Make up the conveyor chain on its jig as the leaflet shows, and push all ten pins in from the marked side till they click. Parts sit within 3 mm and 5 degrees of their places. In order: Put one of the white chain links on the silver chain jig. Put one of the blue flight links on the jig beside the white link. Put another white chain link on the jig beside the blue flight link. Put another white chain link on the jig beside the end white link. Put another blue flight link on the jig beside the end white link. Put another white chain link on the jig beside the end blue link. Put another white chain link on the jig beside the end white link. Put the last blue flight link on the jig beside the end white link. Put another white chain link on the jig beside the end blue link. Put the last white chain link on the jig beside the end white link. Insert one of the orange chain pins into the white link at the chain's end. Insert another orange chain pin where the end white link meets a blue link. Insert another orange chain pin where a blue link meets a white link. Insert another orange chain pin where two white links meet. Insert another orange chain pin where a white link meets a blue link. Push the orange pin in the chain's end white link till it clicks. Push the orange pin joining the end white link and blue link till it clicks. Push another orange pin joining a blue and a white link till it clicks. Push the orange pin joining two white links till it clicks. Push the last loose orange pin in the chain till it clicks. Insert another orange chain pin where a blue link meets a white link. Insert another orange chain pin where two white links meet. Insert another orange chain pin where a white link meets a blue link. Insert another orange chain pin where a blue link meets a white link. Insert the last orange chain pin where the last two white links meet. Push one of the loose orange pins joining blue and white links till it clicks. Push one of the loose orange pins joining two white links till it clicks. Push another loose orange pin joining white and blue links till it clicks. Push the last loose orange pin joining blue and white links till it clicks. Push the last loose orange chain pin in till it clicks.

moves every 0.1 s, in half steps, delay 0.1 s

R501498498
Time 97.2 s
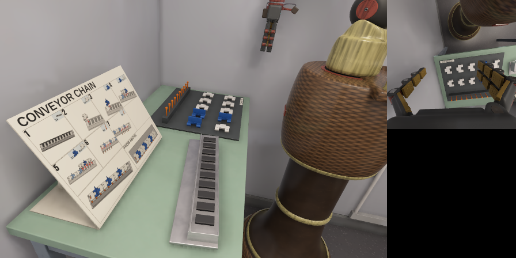C531 R589548522501600500468500405132e627400465

R501496498
hold
Re504508493
Re507516488
Re510520483
Re511520481
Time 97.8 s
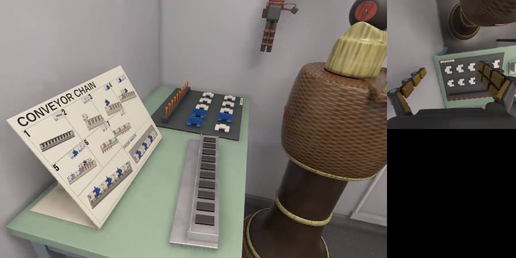C531 R589548522501600500468500405132e628401464

Re511524481
R503496499e512526479
Re512528479
Re511528481
Re510526483
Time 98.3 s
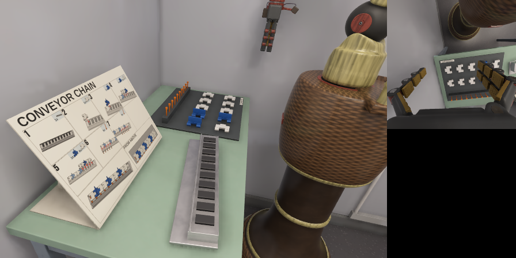C531 R589548522501600500468500405132e631408458

Re509526485
Re509526485
R501498498e511526486
Re510526487
Re510526487
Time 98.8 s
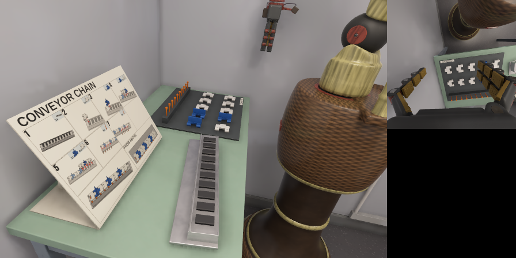C531 R589548522501600500468500405132e634414453

Re510526487
Re509526489
Re508524491
Re508522491
Re507522492
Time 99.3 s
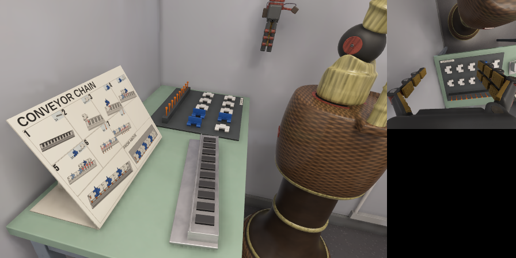C531 R589548522501600500468500405132e637421449

Re507522492
Re507522492
R503500499e506522494
Re506522494
Re504514498
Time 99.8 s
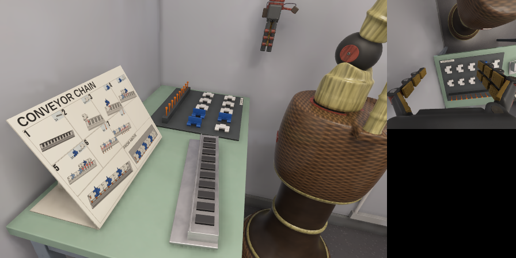C531 R589548522501600500468500405132e639427447

hold
Re499500502
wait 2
R501498498
R501502498e499502502
R501510498e499512502
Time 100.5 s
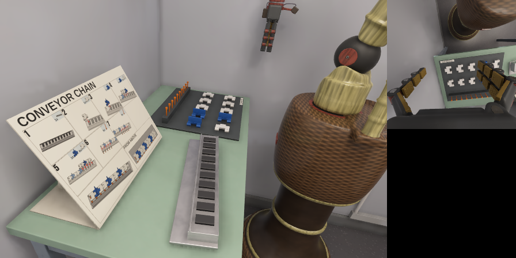C531 R589548522501600500468500405132e639429446

R503522499e498520503
R503534499e496524507
R503530499e497524505
R503524499e499524502
R503520499e500524500
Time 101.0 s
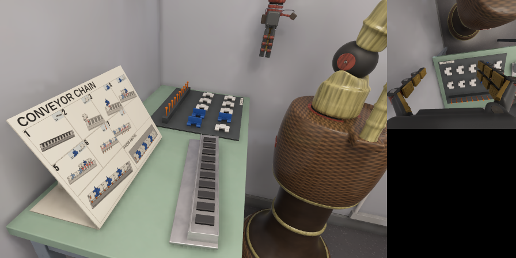C531 R589555522501600499468500405132e639433447

R501520498e499524502
R501522498e499524502
R501520498e499524502
R503522499e499524502
R503522499e499524502
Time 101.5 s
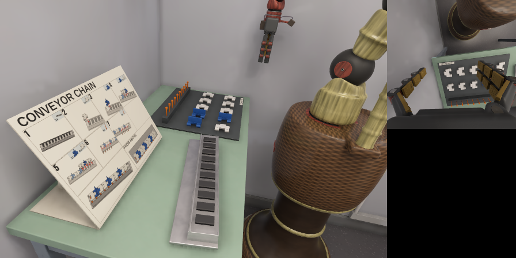C531 R589561522501600500468500405132e639440447

R503522499e499524502
R501522498e499524502
R501522498e499524502
R503520499e499524502
R503520499e499522502
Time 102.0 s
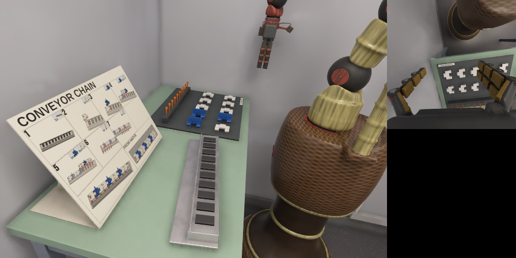C531 R589567522501600500468500405132e639446447

R503520499e499522502
R501520498e499522502
R501520498e499522502
R503518499e499522502
R503520499e499522502
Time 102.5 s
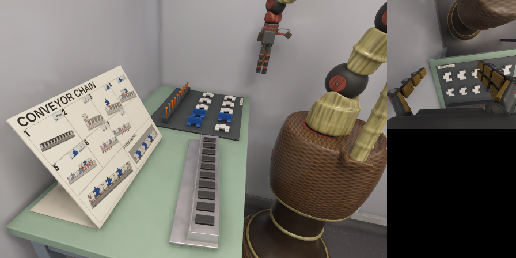C531 R589573522501600500468500405132e639452447

R503518499e499522502
R501518498e499522502
R501518498e499522502
R501518498e499522502
R503520499e499522502
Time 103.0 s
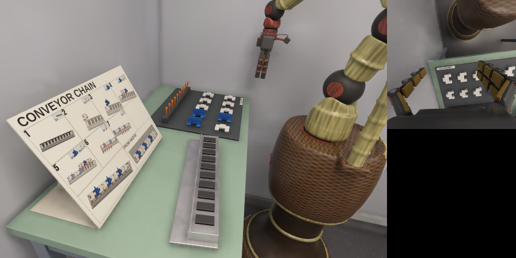C531 R589578522501600500468500405132e639457447

R503520499e499522502
R503520499e499522502
R501520498e499522502
R501520498e499522502
R503518499e499522502
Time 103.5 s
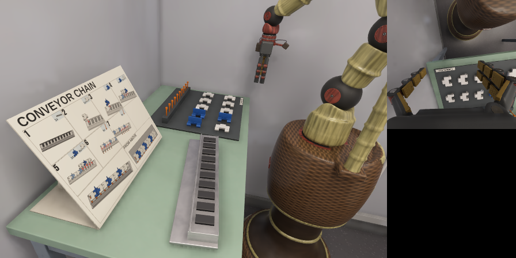C531 R589584522501600500468500405132e639463447

R503518499e499520502
R502516501e499520502
R501516498e499520502
R501516498e499520502
R501514498e500518500
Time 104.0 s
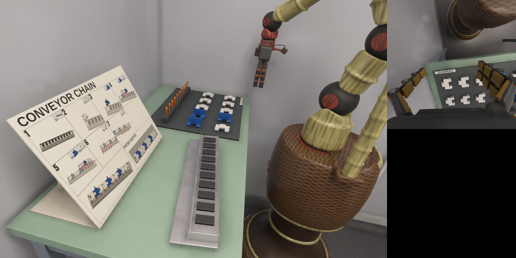C531 R589589522501600500468500405132e639468447

Re504518498
Re504512498
R503496499
hold
hold
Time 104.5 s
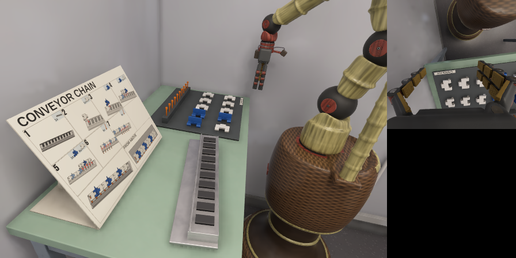C531 R589591522501600500468500405132e640472446

R495500492500504500460
R487500483500510500460
R477500465500522500460
R464502448500532500500
R449504430500544500460
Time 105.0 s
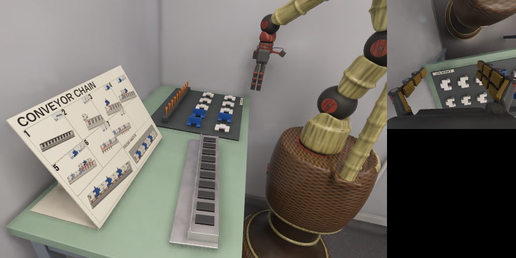C531 R586592519501600500460500408128e640472445

R435506417499552502460
R428506406499560502464
R423508398499564502500
R423508395498566503500
R423508395498566503500
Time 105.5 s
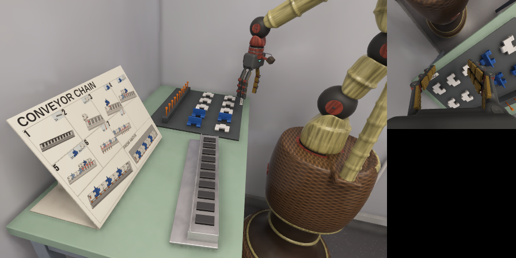C531 R570594497502600501422502437085e641472443

R423508395498568503500
R423508395498566503500
R425506399497564505500
R430504407495558504500
R442508421496550502500
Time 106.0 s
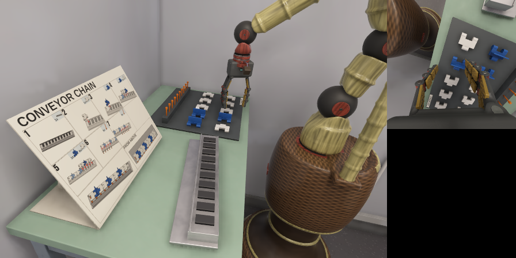C531 R549597470501600501400501491076e634472446

R454514440496540502500
R470520461498526503500
R484524476496516502500
R495522490
R498514499
